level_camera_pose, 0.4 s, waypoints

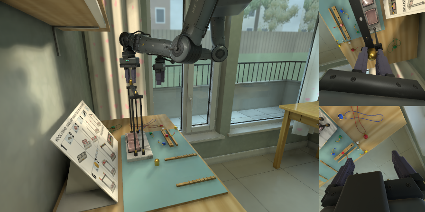R 5 166 1078, 0 100 0, 24 0 97, 94. L -157 127 882, 0 100 0, -97 0 23, 23. Base. Camera 472, -1 30 96, 100 2 0
R501541520500600500524500597094 L461532470500600500403500523023 B500500500

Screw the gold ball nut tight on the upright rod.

L461532470500600500456500590013
